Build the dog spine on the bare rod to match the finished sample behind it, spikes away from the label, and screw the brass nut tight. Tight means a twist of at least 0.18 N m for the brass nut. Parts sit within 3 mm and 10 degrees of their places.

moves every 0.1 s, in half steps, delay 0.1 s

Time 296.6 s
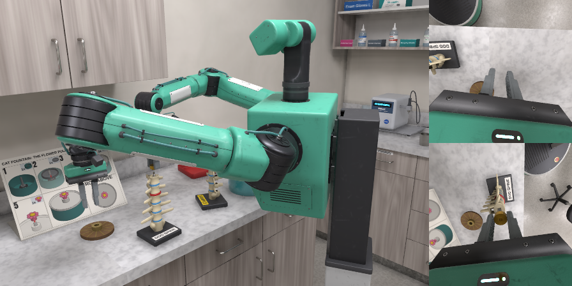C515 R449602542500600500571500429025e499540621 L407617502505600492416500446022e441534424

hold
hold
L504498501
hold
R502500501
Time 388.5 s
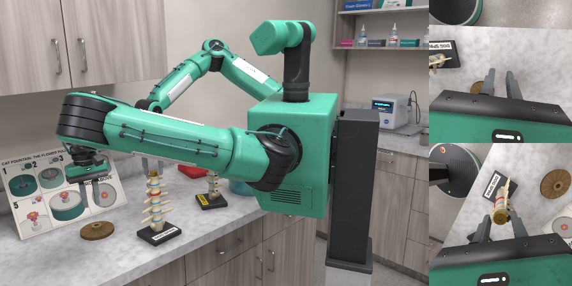C515 R448608543501600501400501496039e504515607 L407616502505600493416500446022e441534424

R503498502498436499500
R503498502498438499500
R503498502500438500500
R504498501500436500500
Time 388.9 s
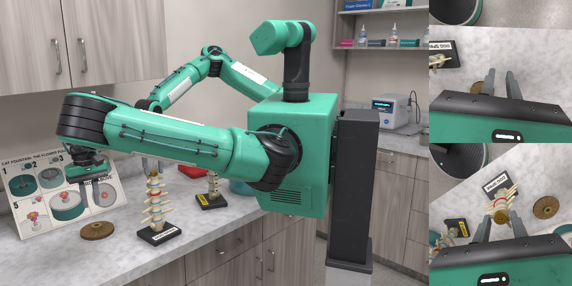C515 R448608543501600501413501451039e503520611 L407616502505600492416500446022e441534424

R504500501500436500500
R503500500500436500500
R503498500500436500500
R503498502500438500500
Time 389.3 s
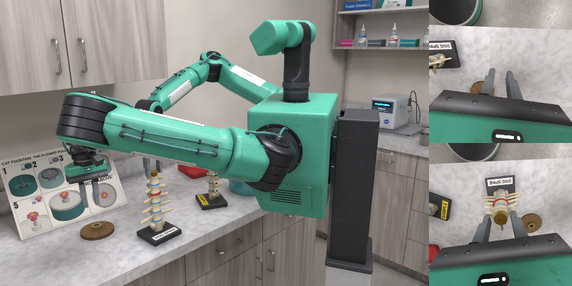C515 R448608543500600501444501417039e501526614 L407616502504600493416500446022e441534424

R504498501500438500500
R504498501500436500500
R503498500498436499500
R503500502498436499500
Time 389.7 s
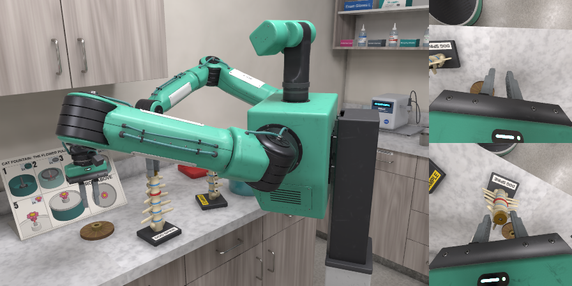C515 R448608543500600501487501401039e500531617 L407616502504600493416500446022e441534424

R502498501500438500500
R503500502500436500500
R503498500500436500500
R504498501500436500500
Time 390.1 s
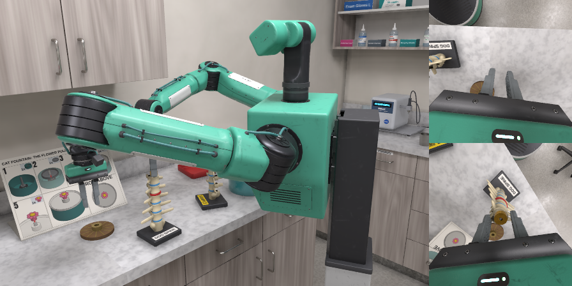C515 R448608543500600501528501404039e500534618 L407616502505600493416500446022e441534424

R502498501500438500500
R502500501500438500500
R504498501500436500500
R504498501499444502500
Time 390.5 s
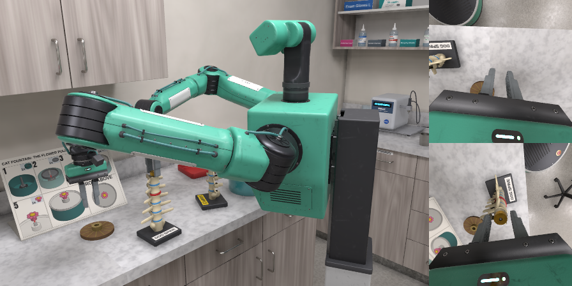C515 R449608542500600501572500430039e499539620 L407616502505600492416500446022e441534424

R504498501500468500500
R502498501500490500500
R502498501
hold
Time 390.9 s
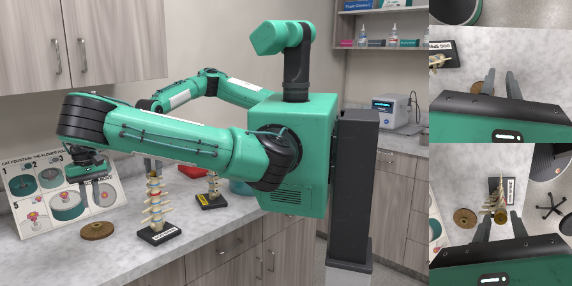C515 R449608543500600500581500442039e499541620 L407616502505600493416500446022e441534424

hold
R504498501
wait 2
R503498500500500500495
hold
R504498501500500500495
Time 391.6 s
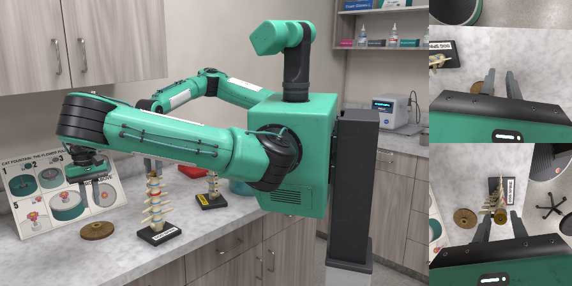C515 R449608542500600501581500441034e499540620 L407616502505600492416500446022e441534424

R503498502
R503498502500500500495
hold
R504498501500500500495
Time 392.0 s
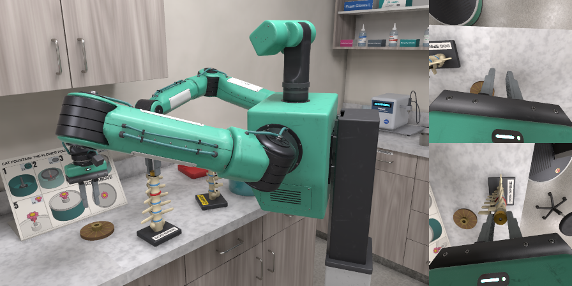C515 R449608542500600501581500441025e499540620 L407616502505600492416500446022e441534424

hold
R504498501500500500495
R504498501500500500504
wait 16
R502498501500510500500
R502498501500540500500
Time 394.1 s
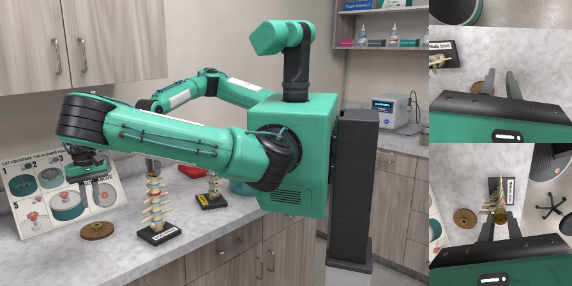C515 R449608542500600501581500441025e499540620 L407616502505600492416500446022e441534424

R502498501499568502500
R503498502499580502500
R503498502502582501500
R503498502502582501500
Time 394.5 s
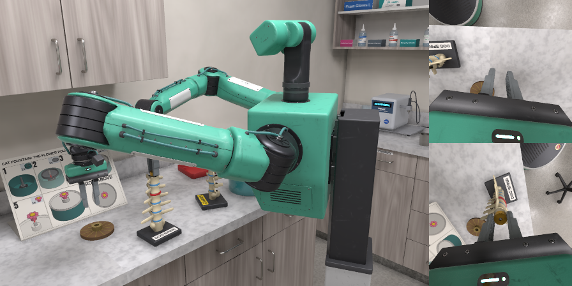C515 R449608542500600500544500410025e499539620 L407616502505600493416500446022e441534424

R502498501500582500500
R502498501500582500500
R503498502502582501500
R503498502502582501500
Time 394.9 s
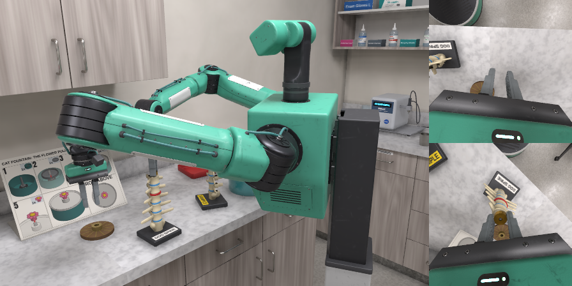C515 R448608542501600501486501401025e499537619 L407616502504600492416500446022e441534424

R503498502502582501500
R504498501502582501500
R504498501502582501500
R504498501500582500500
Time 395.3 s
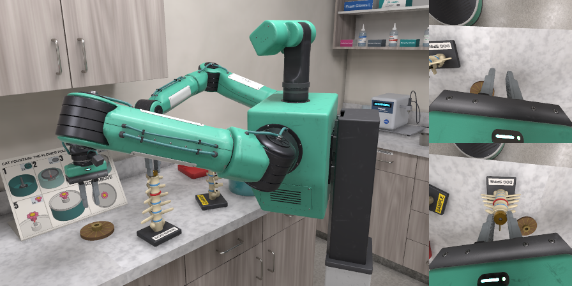C515 R448608543500600501433501426025e500534618 L407616502505600492416500446022e441534424

R504498501500582500500
R504498501500582500500
R504498501500582500500
R503498502502582501500
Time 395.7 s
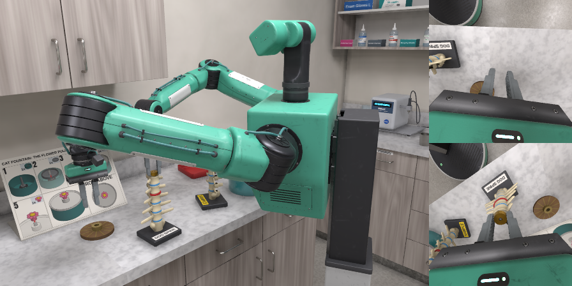C515 R448608543501600500403501477025e500531617 L407616502505600492416500446022e441534424

R503498502502574501500
R504498501500552500500
R503498500500532500500
R504498501500524500500
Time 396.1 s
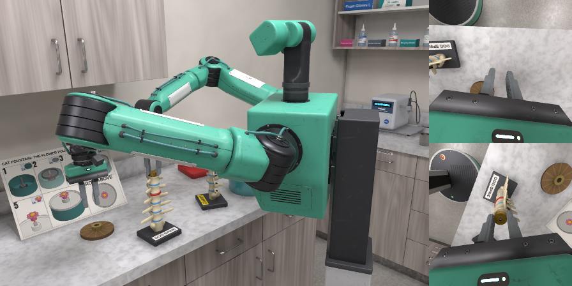C515 R448608543501600501403501522025e501529616 L407616502505600492416500446022e441534424

R504498501500524500500
R503500500500522500500
R504500498500522500500
R503500500500522500500
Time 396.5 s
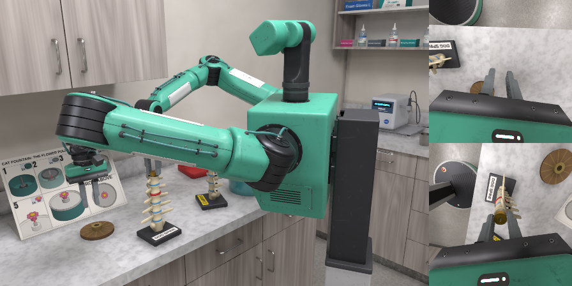C515 R448608543501600501408501538025e501528615 L407616502504600492416500446022e441534424

R504498501500522500500
R503498502500522500500
R503498502502522501500
R503496500502520501500
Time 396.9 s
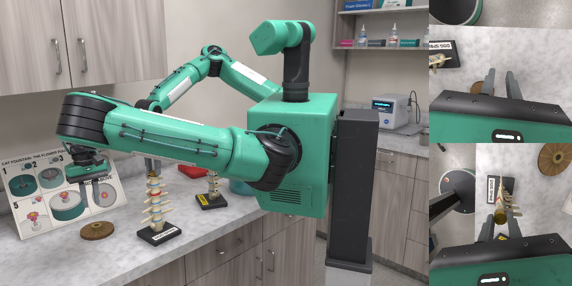C515 R448608543501600500415501553025e505512605 L407616502505600492416500446022e441534424

hold
hold
hold
hold
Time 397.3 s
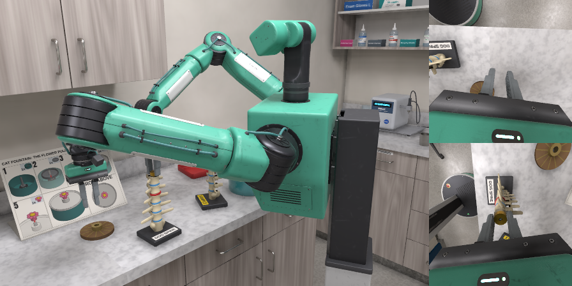C515 R448608543501600500419501558025e506507600 L407616502505600492416500446022e441534424

R504498501500500500515
R504498501500500500514
hold
hold
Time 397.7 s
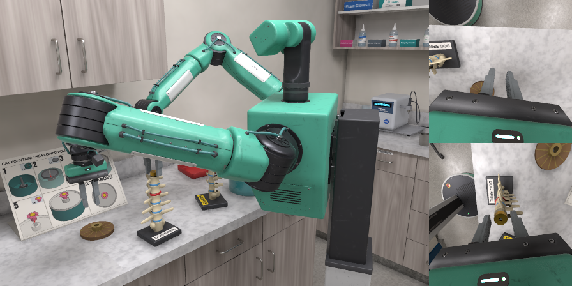C515 R448608543501600500419501558039e506507600 L407616502504600493416500446022e441534424

hold
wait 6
R502498501500490500500
R502498501500466500500
R503498502500446500500
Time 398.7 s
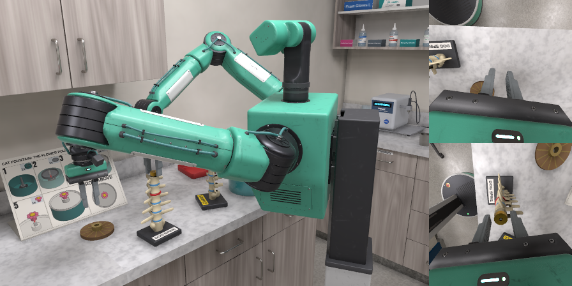C515 R448608543501600501416501554039e505508601 L407616502504600493416500446022e441534424

R503498502500438500500
R503500502500436500500
R503498502500436500500
R503498500497436500500
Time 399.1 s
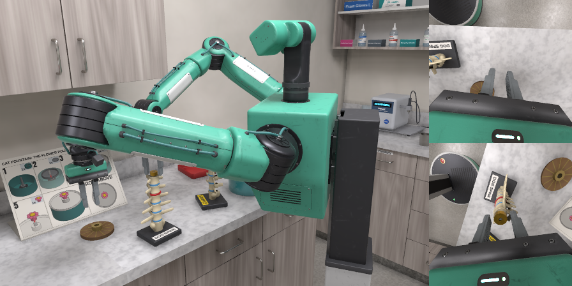C515 R448608543501600501401501512039e504514606 L407616502505600492416500446022e441534424

R503498500498438499500
R504500501500438500500
R503498502500436500500
R503498502500436500500
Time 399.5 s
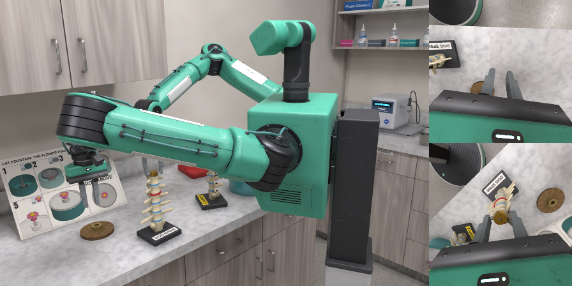C515 R448608543501600501406501466039e503519611 L407616502505600493416500446022e441534424

R502498501500438500500
R504500501500438500500
R503498502500436500500
R504498501500436500500
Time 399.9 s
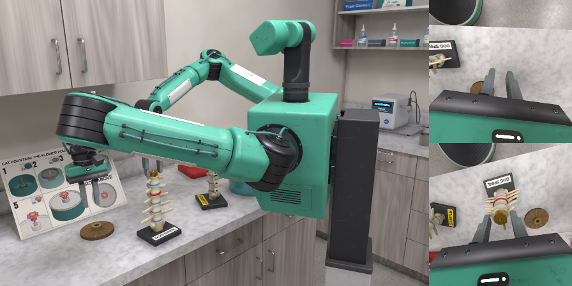C515 R448608543501600501431501428039e502525614 L407616502505600493416500446022e441534424

R504498501500436500500
R504500501498436499500
R503500502498436499500
R502498501500438500500
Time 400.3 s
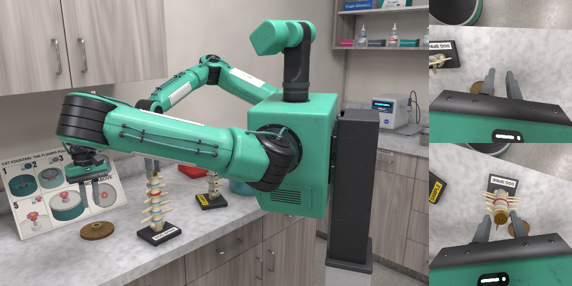C515 R448608543501600501472501404039e501530617 L407616502504600493416500446022e441534424

R503498500500438500500
R504498498500436500500
R504500501500436500500
R504498501500436500500
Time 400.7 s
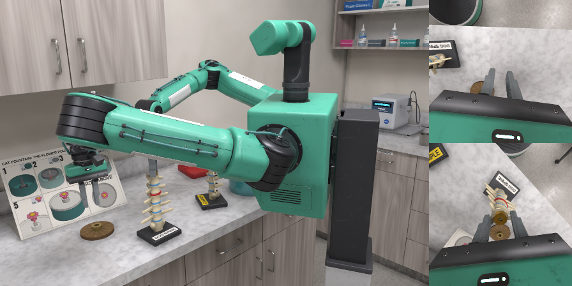C515 R448608542500600501517501402039e500534618 L407616502505600493416500446022e441534424

R503498502500436500500
R502498501500436500500
R503500500500438500500
R504498501500438500500
